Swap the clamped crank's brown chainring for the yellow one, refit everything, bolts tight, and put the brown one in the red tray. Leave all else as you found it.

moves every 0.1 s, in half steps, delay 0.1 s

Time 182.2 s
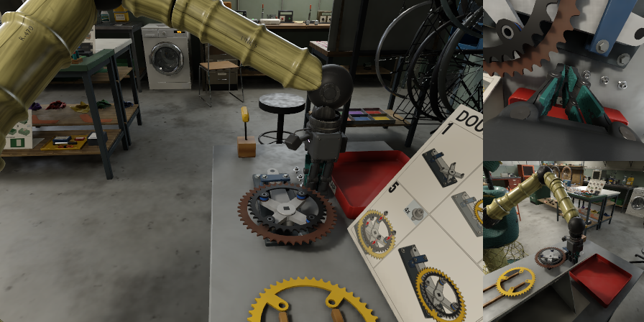C528 R543598401500600500494500600008e434494419

hold
R499500501
R499502501
R499504501
R500504500
R499504499
R499504499
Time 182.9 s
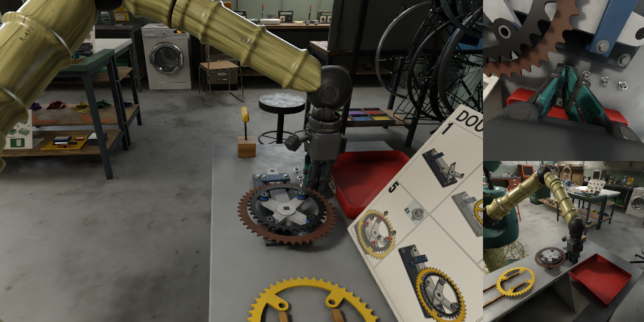C528 R543599401500600500494500600008e434494419

R500500500
hold
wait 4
R497498500
hold
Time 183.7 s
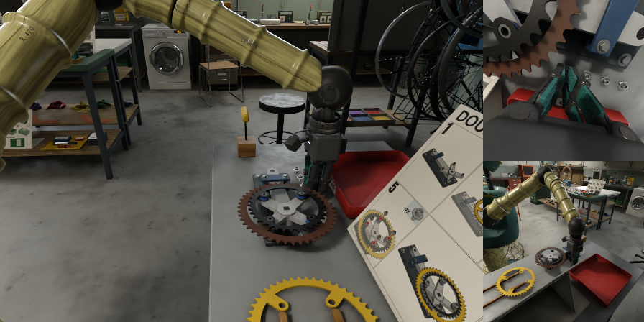C528 R543599401500600500494500600008e434494419

hold
R500498500500500500513
hold
hold
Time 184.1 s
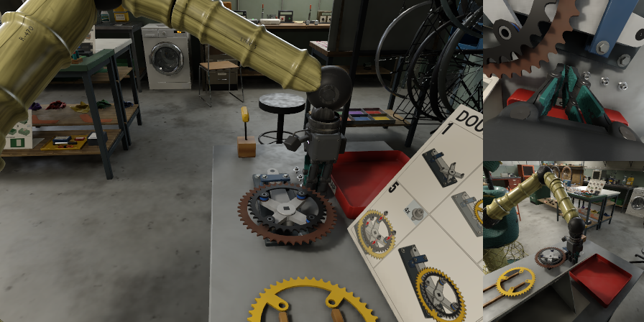C528 R543599401500600500494500600009e434494419

hold
R500498500
R499490501
R499476501500500500507
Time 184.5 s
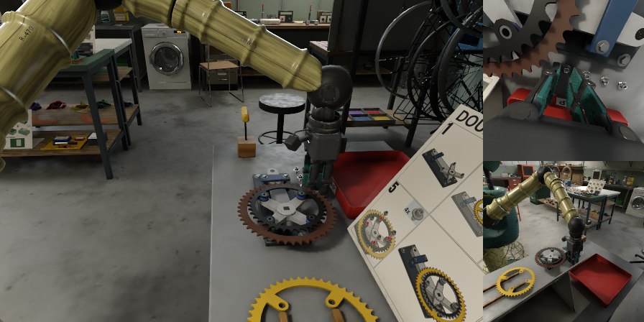C528 R543598401500600500494500600021e433493419

R500454500
R496434496500494500500e480474489
R476428479500470500500
R453434465500444500500
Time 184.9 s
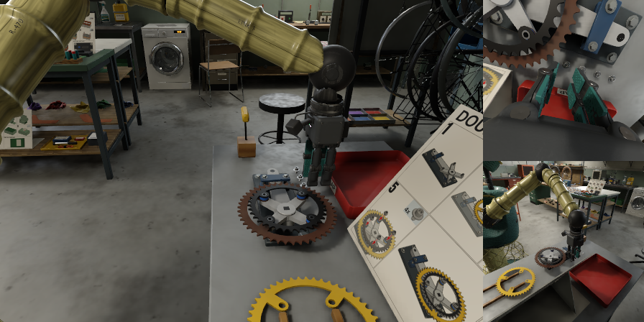C528 R541585399500600500484500599028e429486416

R434458450500422500500e450424451
R425484443499410501500e453426445
R432500447499416501500e461432445
R442500454500428500500
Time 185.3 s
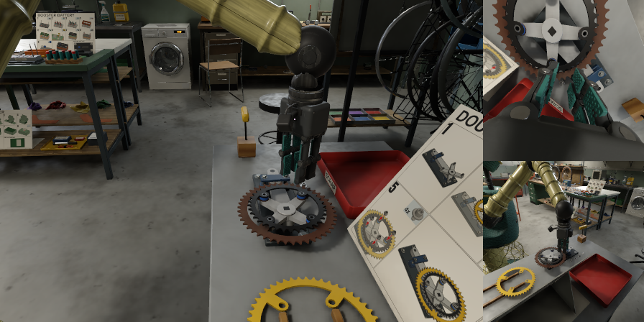C528 R526580388500600501430500572028e419470404

R446500458499434501500e478436431
R439498454499426501500e478430417
R430498445500416500500e472428405
R439504451500426500500
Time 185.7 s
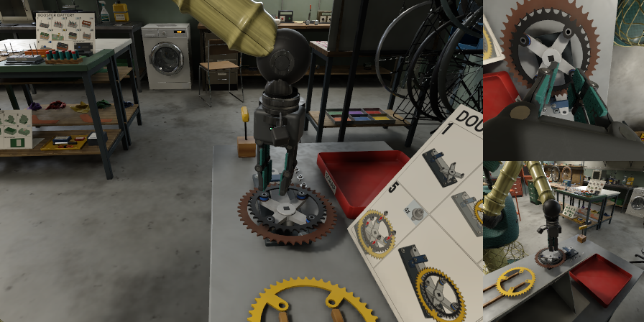C528 R513580377500600501403500522028e414455386

R456510468499448501500
R474518483499468501500
R489522492499484501500
R494522494
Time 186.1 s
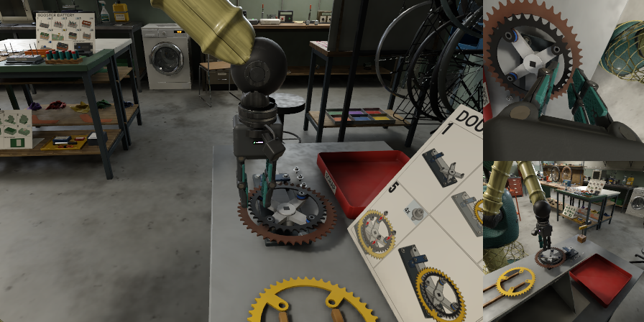C528 R506584372500600500400500494028e414449377

R499524499500500500500e514506508
R499518501500500500500
R499506501500500500472
hold
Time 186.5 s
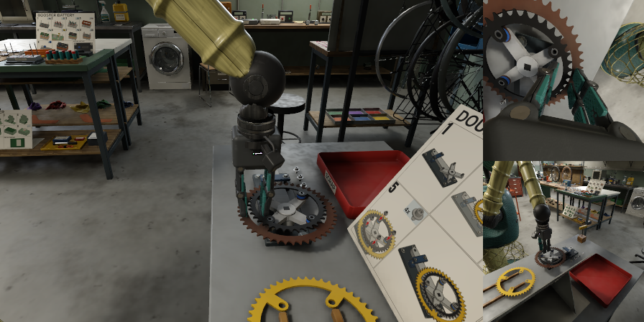C528 R506587372500600500400500494026e416450378

hold
hold
hold
hold
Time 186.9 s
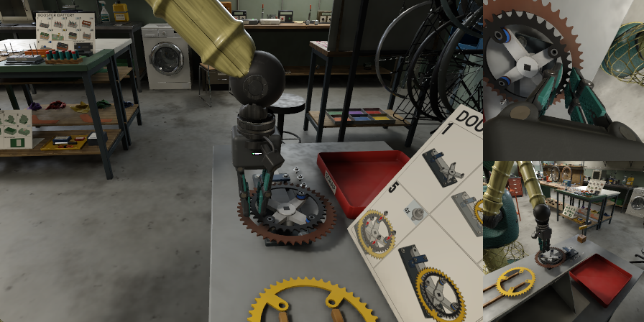C528 R506587372500600500400500494017e416450378

R500496500
R500492500
R500490500
R499490501
R500482508500504500500
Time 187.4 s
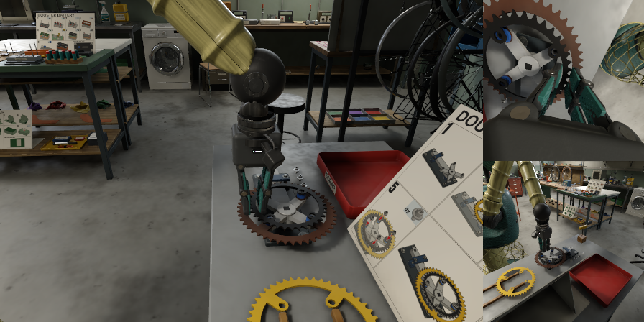C528 R506586372500600500400500494017e415450377

R507476521500510500500
R519482552500522500500e486524545
R529494582500534500500e494542572
R536502600499540499500e509538559
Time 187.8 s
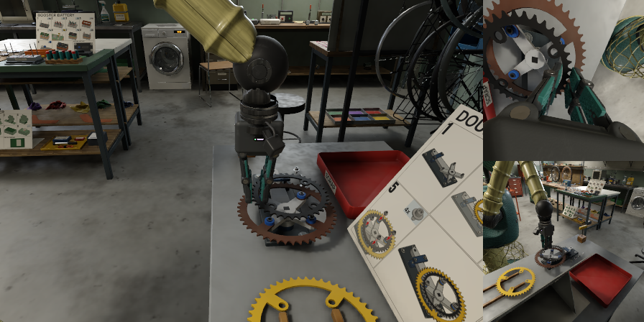C528 R509582380500600500400500506017e412455387

R541500604500542500500e516534547
R542498603501544499500e524530535
R541500607501546499500e527528529
R536502609501546499500e529526525
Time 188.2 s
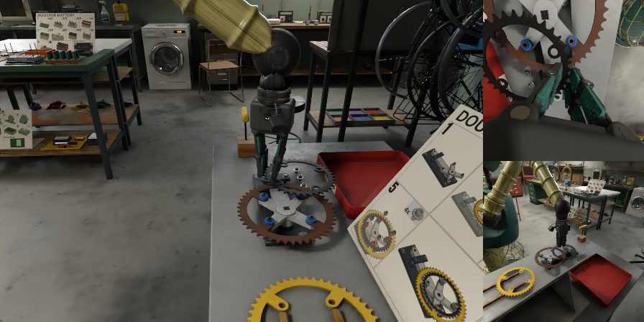C528 R518582403500600499408500538017e417462396

R533502609503546500500e531526522
R531500609503546500500e529530525
R525498612501544499500e528528522
R519498614501544499500e520534531
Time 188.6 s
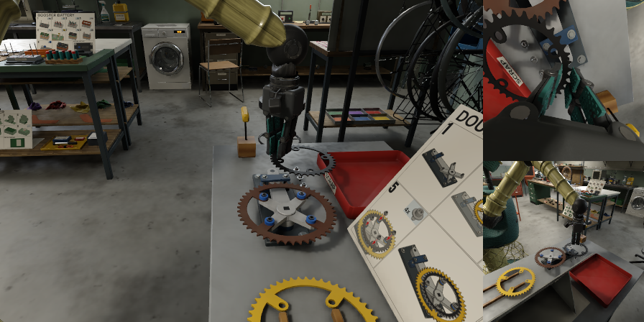C528 R524582424499600499424500565017e421468401

R515498613501546499500e521534530
R512500613501546499500e519542535
R512500613501546499500e510554547
R512502613501544499500e522550538
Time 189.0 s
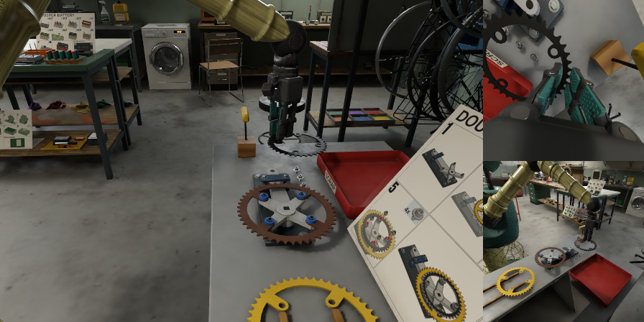C528 R528582452499600499454501589017e427479411

R511504614501544499500e530550532
R514512609503544500500e527562538
R511526600503540500500
R508558566501526499500
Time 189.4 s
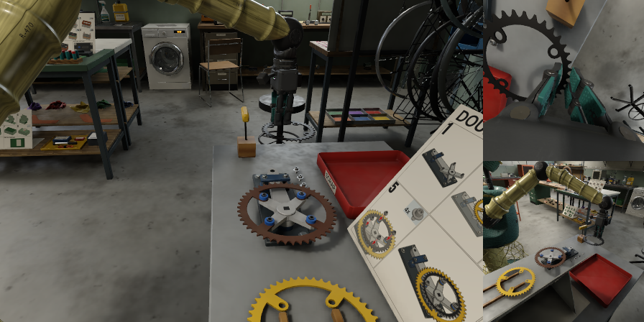C528 R531583473499600499482501598017e431489417

R503582528
R501572504504502499500
R500548497
R499524496
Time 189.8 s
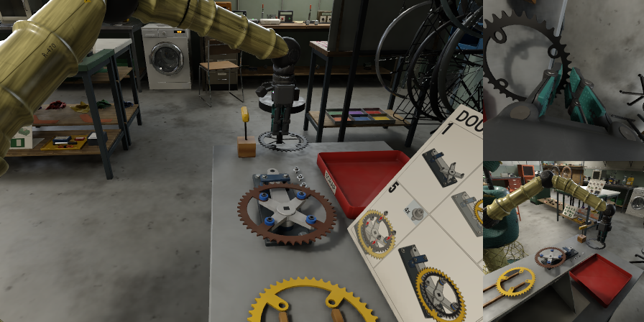C528 R532599482500600500494500600017e436500423

R499508499
hold
hold
hold
hold
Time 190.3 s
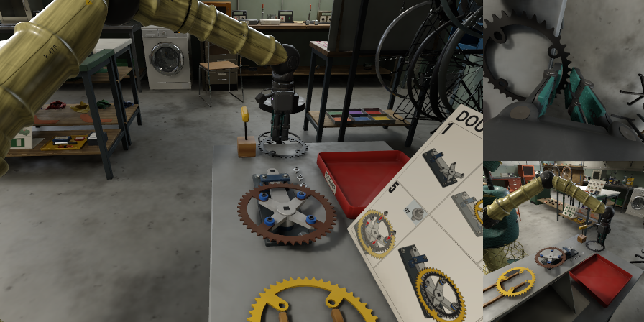C528 R532601482500600500494500600017e436501423

hold
R500500500
R500502500
R500506500
R499508501
R499506501
R499506501e496510507
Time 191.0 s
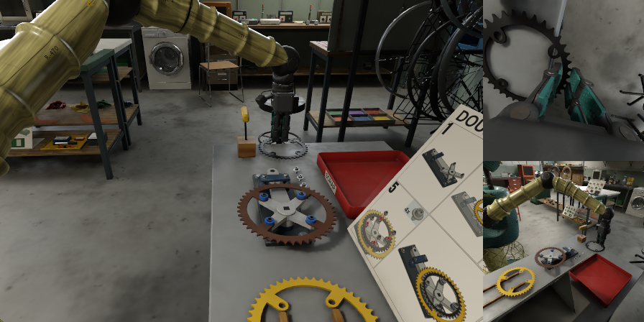C528 R532602482500600500494500600017e436501423

R500506500e496510507
R500498500e503496497
hold
hold
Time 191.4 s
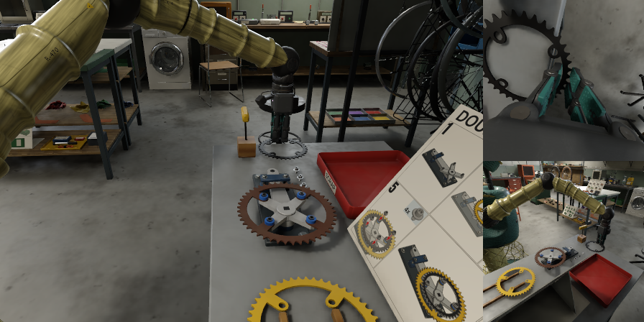C528 R532603482500600500493500600017e436502424

hold
hold
hold
R499498499500500500515
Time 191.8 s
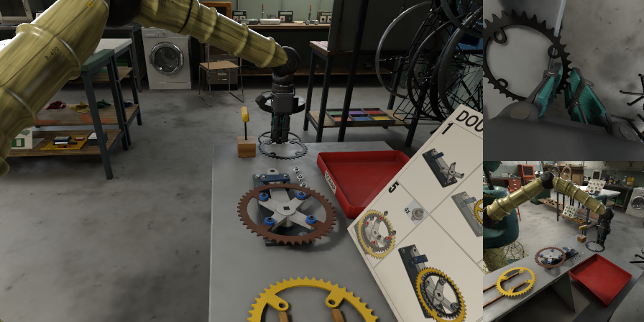C528 R532602482500600500494500600017e436501423

R497496500500502500511
R499488501
R500474500499500499503
R500448497
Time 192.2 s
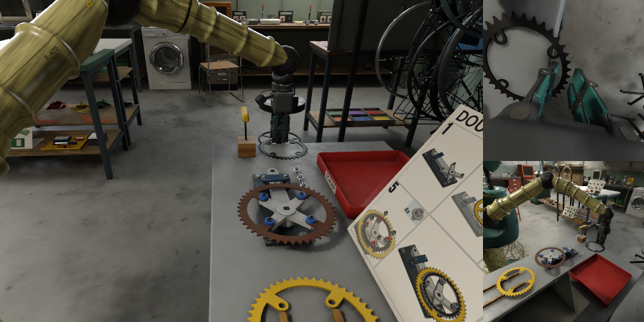C528 R532601482500600500494500600028e435500423

R499424493500498500500
R495412468500488500500
R490418436499474501500e476430462
R485448404499462501500e473422451
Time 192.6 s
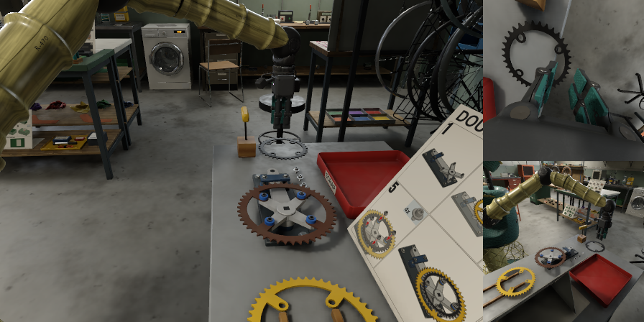C528 R531585477501600500488500599033e432489417

R482482379500452500500e478418439
R479500367499446501500e485418432
R480498366499446501500e492420425
R478498366499446501500e498424417
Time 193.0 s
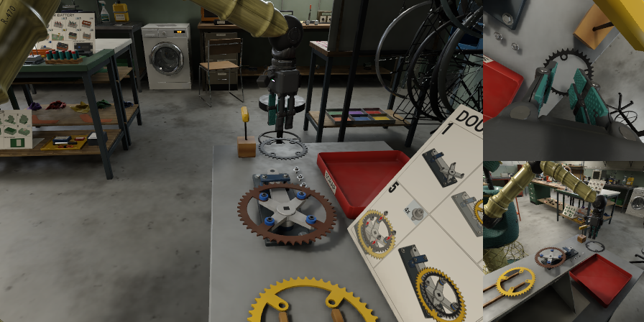C528 R527580451500600500453500588033e428470402

R475500366499446501500e501428411
R469500366497446500500
R462498367497446500500
R455498369499446501500
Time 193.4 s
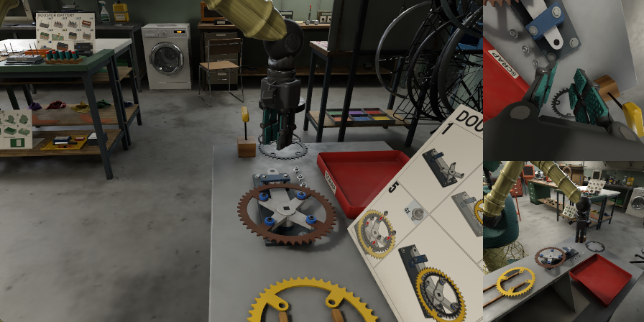C528 R522580426500600501425500566033e428458387

R451498370499446501500e493442390
R449498372499446501500e488448390
R448498373497446500500
R448500373497448500500
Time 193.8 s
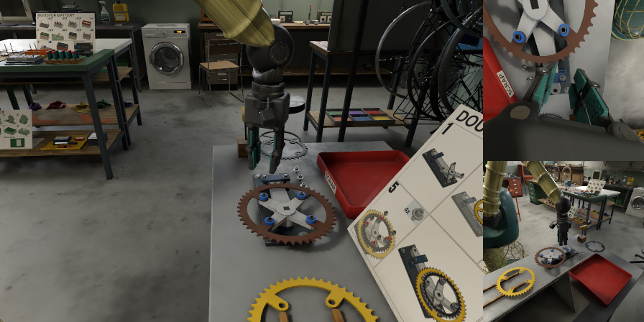C528 R512580398500600501405500530033e427445361

R452506380499452501500
R465526418499466501500
R483544461497482500500
R494544489
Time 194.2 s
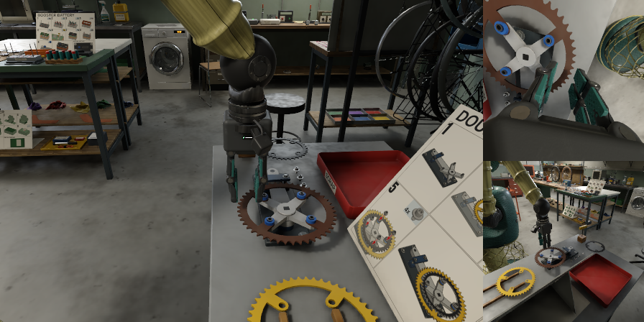C528 R502584373500600501400500495033e428439338

R499530496
R500512497
R500502500500500500467
hold
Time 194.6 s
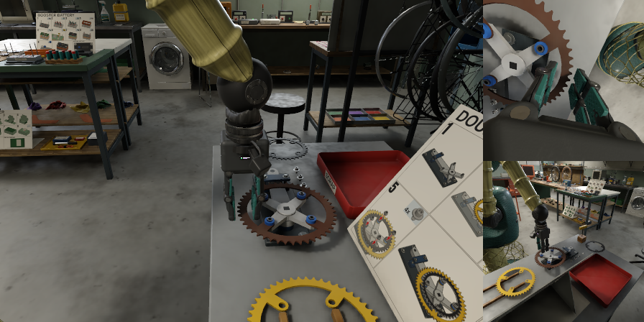C528 R501589372500600500400500494033e431440339

hold
hold
hold
hold
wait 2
